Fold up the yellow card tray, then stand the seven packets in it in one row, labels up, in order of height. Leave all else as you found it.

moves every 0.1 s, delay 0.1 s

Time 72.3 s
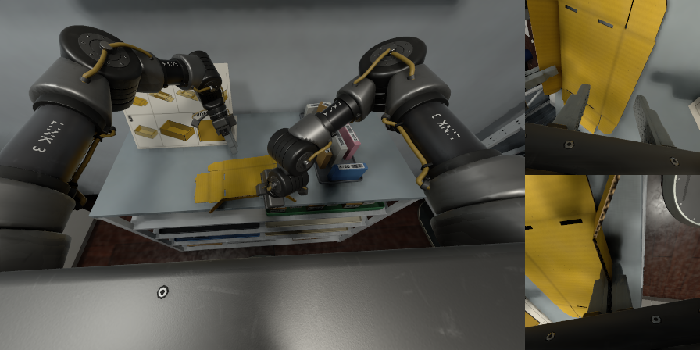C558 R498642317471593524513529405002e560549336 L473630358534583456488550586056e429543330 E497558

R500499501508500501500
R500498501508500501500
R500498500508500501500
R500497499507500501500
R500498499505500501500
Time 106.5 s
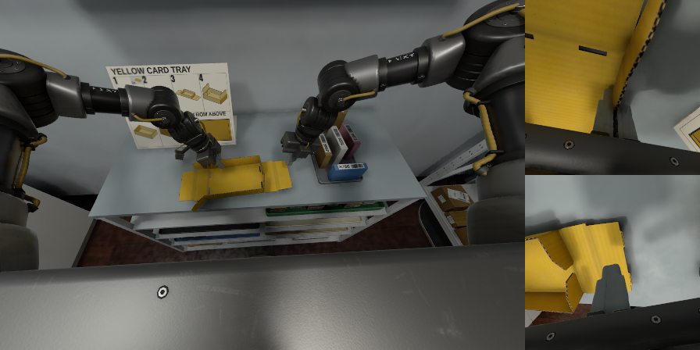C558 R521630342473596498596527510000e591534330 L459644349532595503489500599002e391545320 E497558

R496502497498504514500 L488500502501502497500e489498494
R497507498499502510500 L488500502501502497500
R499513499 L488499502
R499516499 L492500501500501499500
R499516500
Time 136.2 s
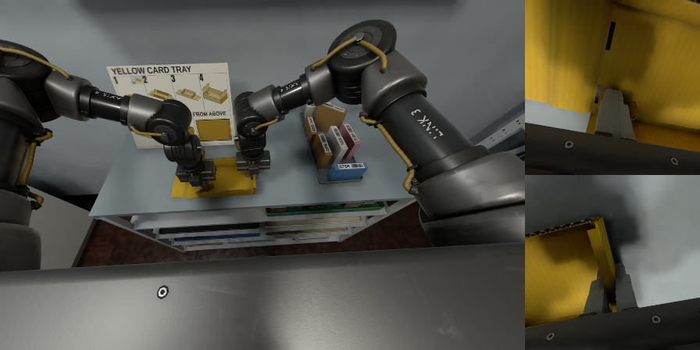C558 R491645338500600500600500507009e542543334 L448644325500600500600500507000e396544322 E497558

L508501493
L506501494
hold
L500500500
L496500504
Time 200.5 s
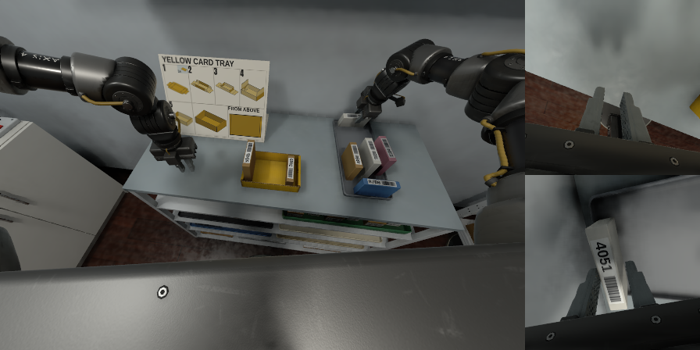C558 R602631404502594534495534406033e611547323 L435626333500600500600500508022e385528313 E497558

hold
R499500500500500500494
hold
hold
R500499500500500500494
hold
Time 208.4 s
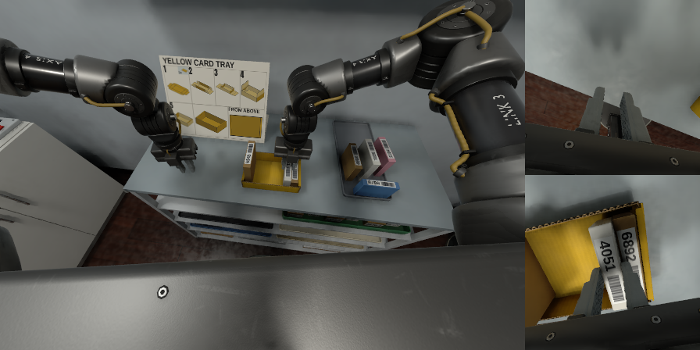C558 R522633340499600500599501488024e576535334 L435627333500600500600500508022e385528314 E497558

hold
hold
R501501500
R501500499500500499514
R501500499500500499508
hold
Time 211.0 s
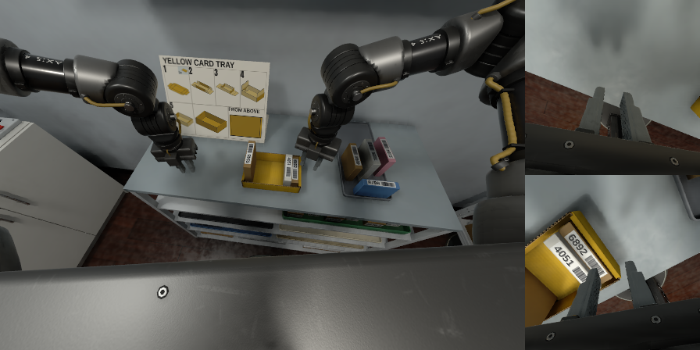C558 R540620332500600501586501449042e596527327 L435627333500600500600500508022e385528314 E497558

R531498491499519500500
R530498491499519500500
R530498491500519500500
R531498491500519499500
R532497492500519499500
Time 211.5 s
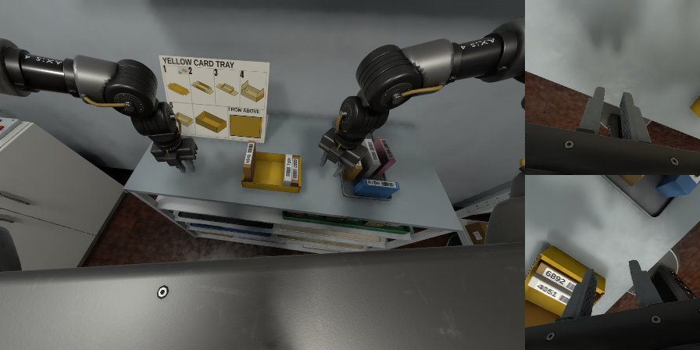C558 R555619327500600500564500423042e611527320 L435627333500600500600500508022e385528314 E497558

R531497492500519500500
R530497492500519500500
R531498491500519500500e526496478
R531498491500519500500e524490476
R531498491500519500500
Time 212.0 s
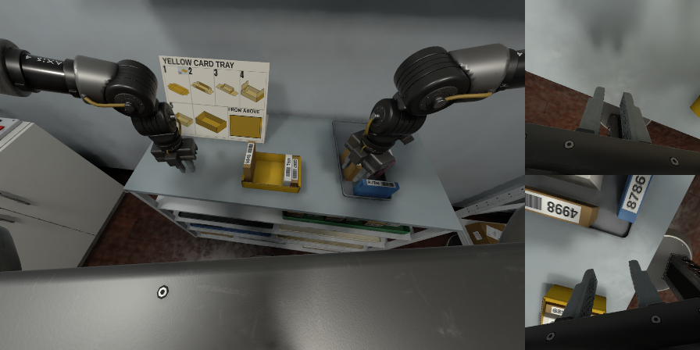C558 R569618324500600501538501407042e623527311 L435627333500600500600500508022e385529313 E497558

R530498492499519500500
R530501495499517500500
R529505497500516499500
R529507498500515499500e519507478
R529506498500515500500
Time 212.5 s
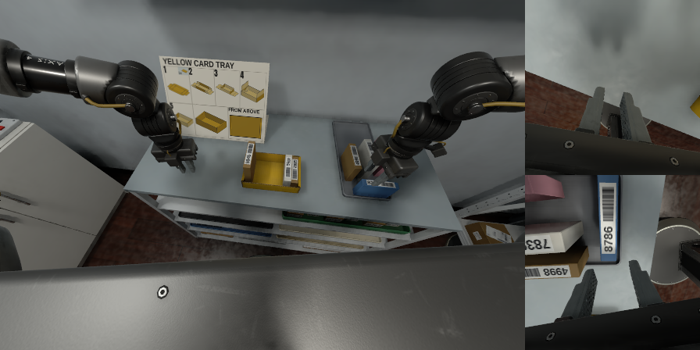C558 R586619321500600500505500400042e637529296 L435627333500600500600500508022e385528314 E497558

R529506498500515500500
R527505498500514499500
R518504498500509499500
hold
hold
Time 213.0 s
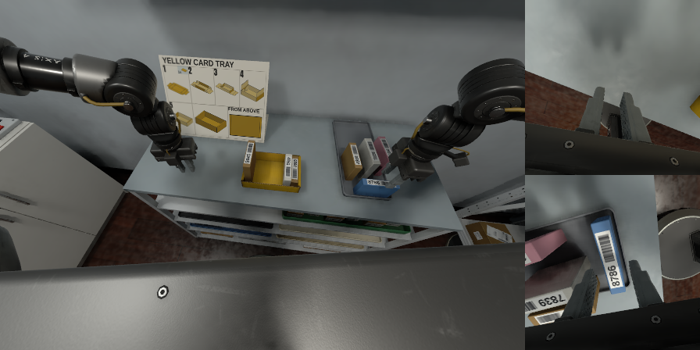C558 R596621320500600500486500401042e643532288 L435626333500600500600500508022e385528313 E497558

hold
hold
R501506500
R501513501
R500517501
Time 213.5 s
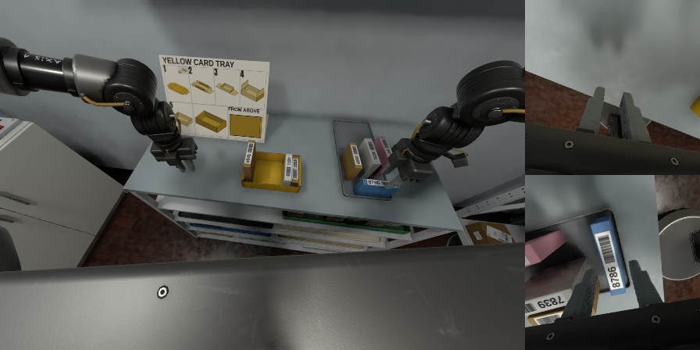C558 R596623320500600500486500401042e643533289 L435626333500600500600500508022e385528314 E497558

R499516501
R499512500
R500508500
R501506500
R501506500
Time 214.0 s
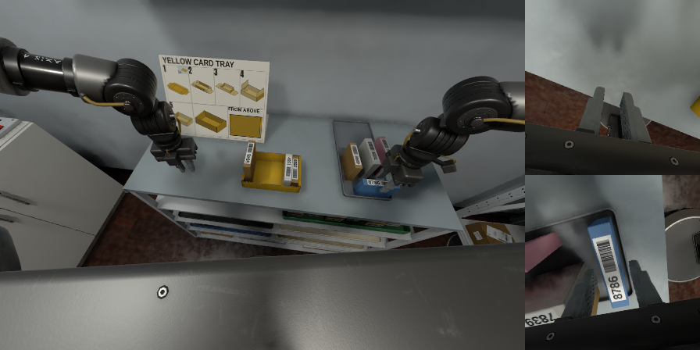C558 R596629320500600500487500401042e643536290 L435626333500600500600500508022e385528314 E497558

hold
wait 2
R499500500500500500494
R500500500
R500500500
R500500499500500500494
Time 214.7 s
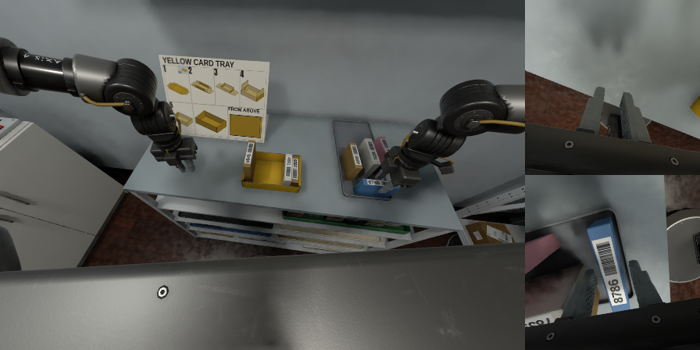C558 R597630320500600500487500401036e643537290 L435626333500600500600500508022e385528313 E497558

hold
R500500500500500500494
hold
R500500500500500500494
hold
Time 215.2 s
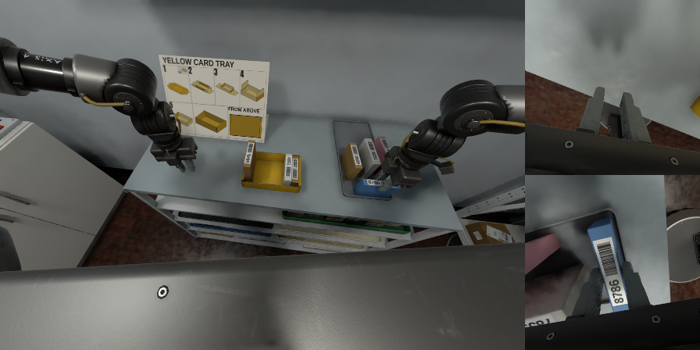C558 R597630320500600500487500401025e643537290 L435626333500600500600500508022e385528313 E497558

hold
hold
R500499500500500500494
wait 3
R498494499
R497488499e500491499
R497484499
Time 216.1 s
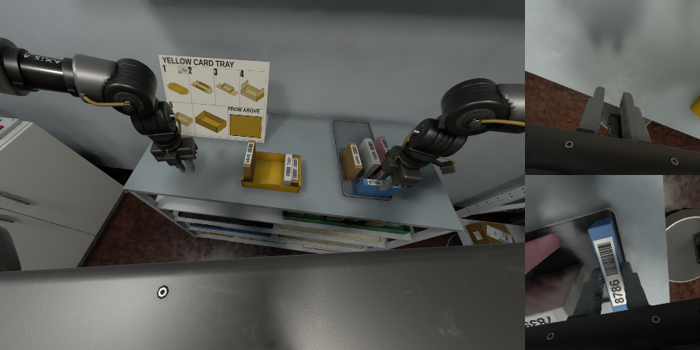C558 R596628320500600500486500401024e643537290 L435626333500600500600500508022e385528313 E497558

R495484499500499500500
R485485499500497500500
R474486501500494500500
R468487502500492500500
R467487502499491500500e477483524
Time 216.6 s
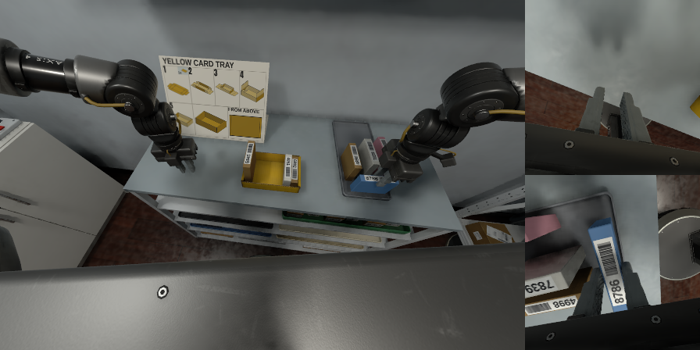C558 R587621320500600500494500400024e638530296 L435627333500600500600500508022e385528314 E497558

R467486502500491500500
R467486503500492500500
R467487502500492501500
R468488502500491501500
R472491503500487500500
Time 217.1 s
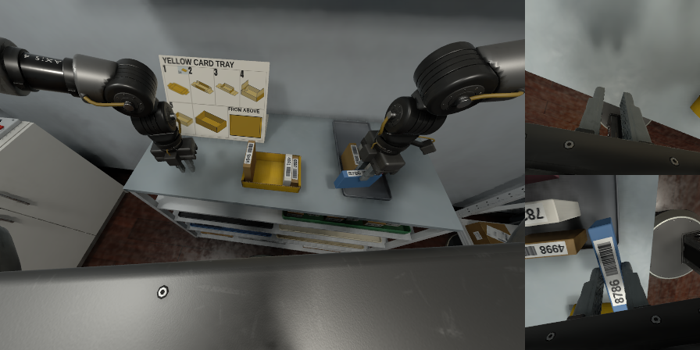C558 R571614321500600500509500400024e625522307 L435626333500600500600500508022e385528313 E497558

R475495505500484500500
R477497506500482500500e478492515
R478497507500481500500
R478497507500481500500
R478497506500482501500
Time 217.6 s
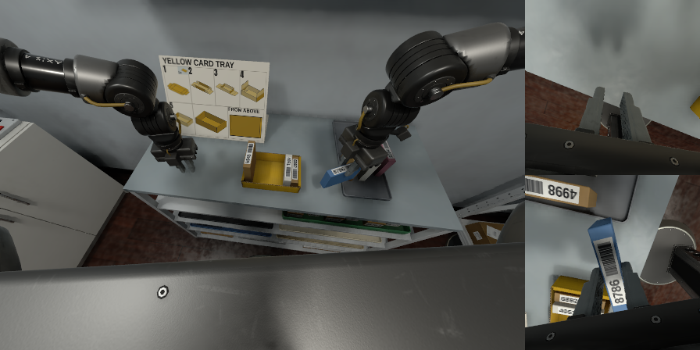C558 R559612324500600500539500408024e613519315 L435627333500600500600500508022e385528314 E497558

R478497506500482501500
R478497506500481500500
R479497506500481500500
R478497506500481500500
R478497507500482500500
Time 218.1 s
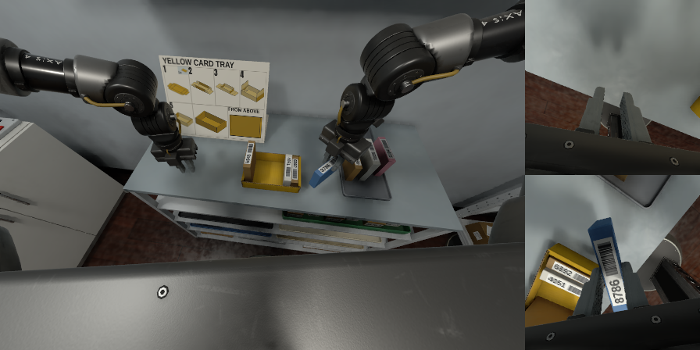C558 R548611328500600500567500426024e603518321 L435627333500600500600500508022e385528314 E497558

R478497507500482500500e477494508
R476498509501481500500
R474500510501481501500
R473501511500481501500
R473501511500481500500
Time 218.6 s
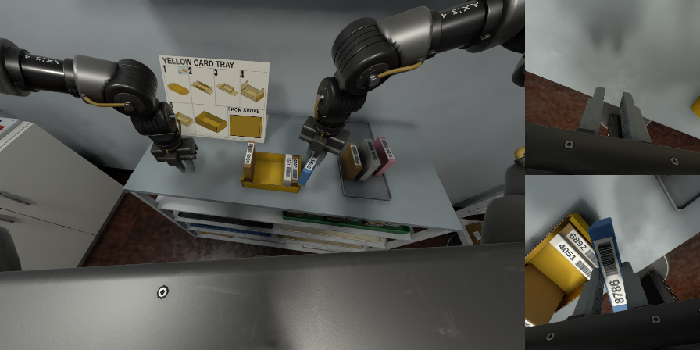C558 R535611332500600500588500452024e591517325 L435627333500600500600500508022e385528314 E497558

R473501511500480500500
R473501511500480500500
R473501512501481500500
R473501511501482500500
R478503508500488500500e477499504
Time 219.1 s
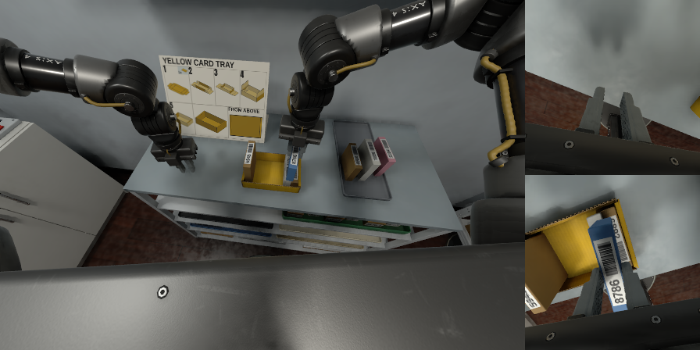C558 R523611338500600500598500481024e580517329 L435627333500600500600500508022e385528314 E497558

R483504506
R487505504
R489505503
R492503502
hold
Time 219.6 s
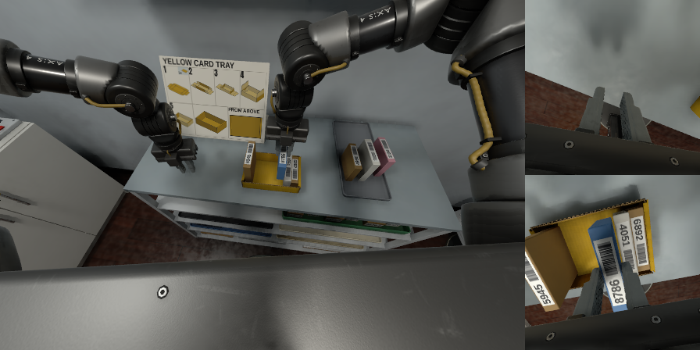C558 R515614341500600500599500488024e569519331 L435627333500600500600500508022e385529314 E497558

hold
hold
hold
hold
R500506499
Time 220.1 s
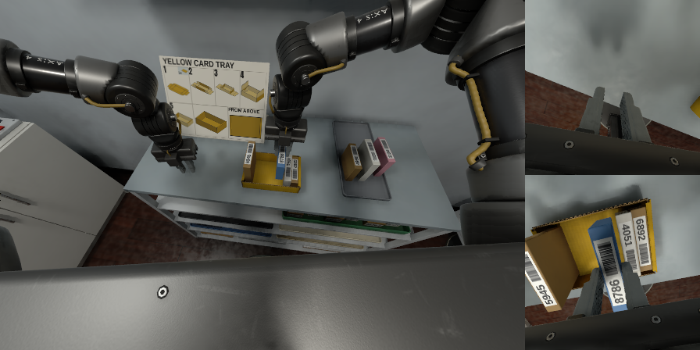C558 R514614341500600500599500488024e569519331 L435627333500600500600500508022e385529314 E497558

R500511499
R501514500
R501514501
R500517500
R500519500
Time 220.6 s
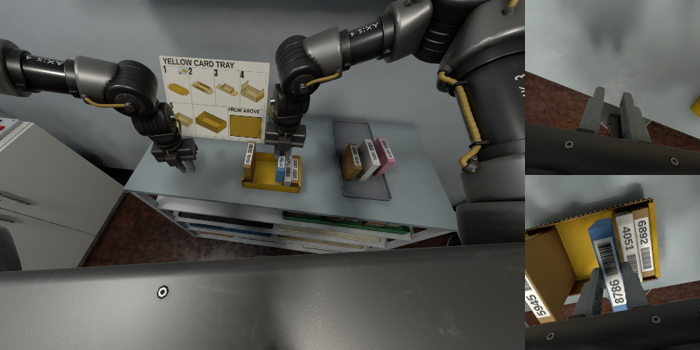C558 R515621341500600500599500488024e568524332 L435627333500600500600500508022e385529314 E497558

R500521500
R500520500
R501516499
R502510499
R504505499
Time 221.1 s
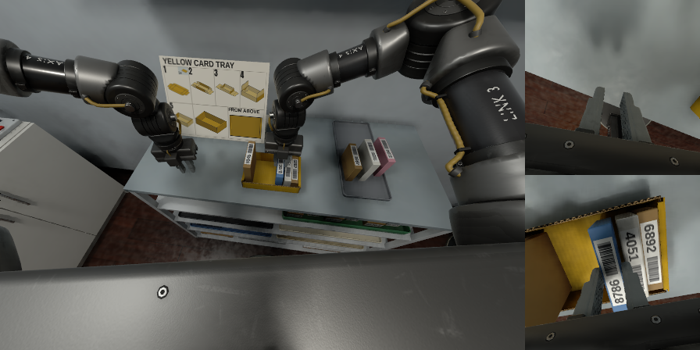C558 R515630340500600500599500488024e568531334 L435627333500600500600500508022e385529313 E497558

R504502499
R503501500
R501502500
hold
hold
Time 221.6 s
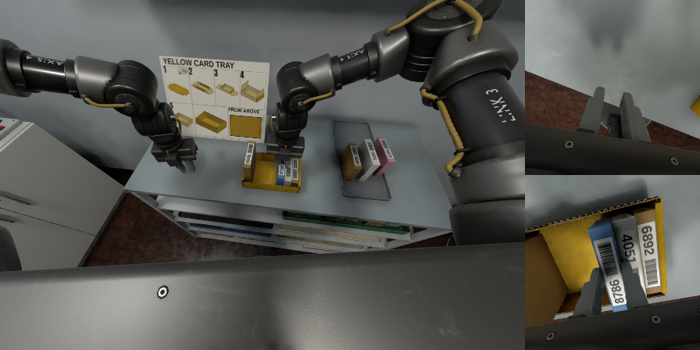C558 R516631341500600500599500488024e569532334 L435627333500600500600500508022e385529314 E497558

hold
R500500500500500500514
R500500500500500500508
hold
hold
R500499500
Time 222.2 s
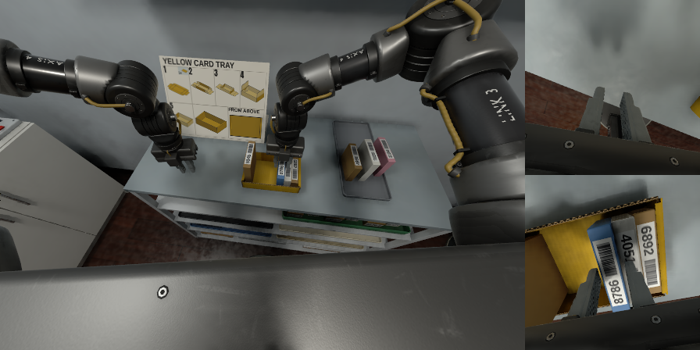C558 R516631340500600500599500488032e569532334 L435627333500600500600500508022e385529314 E497558

R500493500
R500487500e502487497
R500483500
R500485499
R500490500
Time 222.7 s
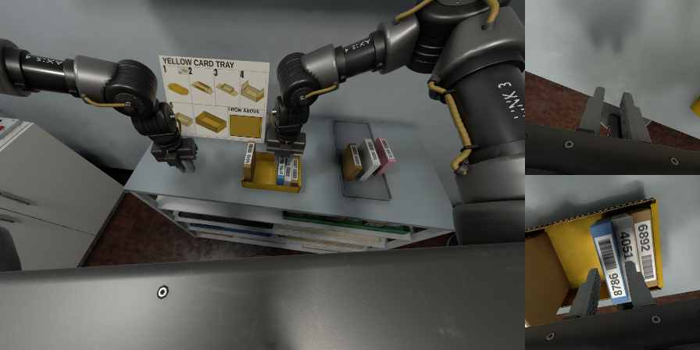C558 R516626341500600500599500488032e569527333 L435627333500600500600500508022e385528314 E497558

hold
hold
hold
hold
R512494501
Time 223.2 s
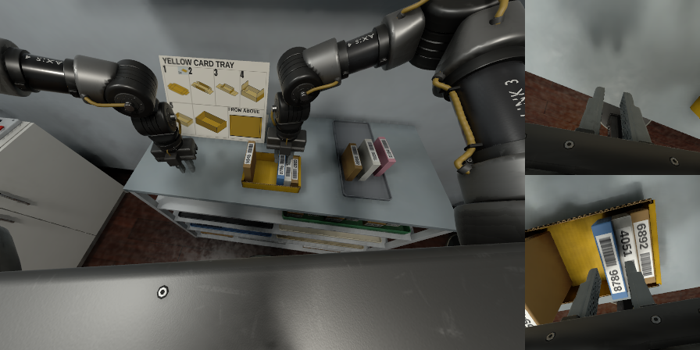C558 R516624340500600500599500488032e569526333 L435627333500600500600500508022e385528313 E497558

R524488503
R532485504
R532486503
R533490503
R535495504500499500500
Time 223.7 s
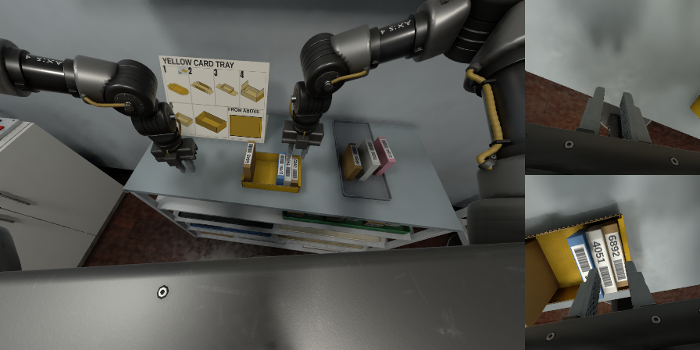C558 R530618342500600500599500488032e583521329 L435627333500600500600500508022e385528314 E497558

R537498505e532496490
R537498505
R537498504
R538499504499499500500
R537499505
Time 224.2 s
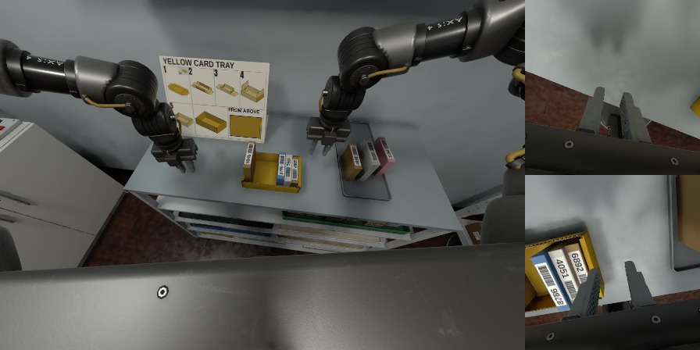C558 R549617345500600500599500489032e600521324 L435627333500600500600500508022e385529314 E497558

R536498505500499500500
R536498504
R537497503e525498484
R537498504
R536499504500499500500
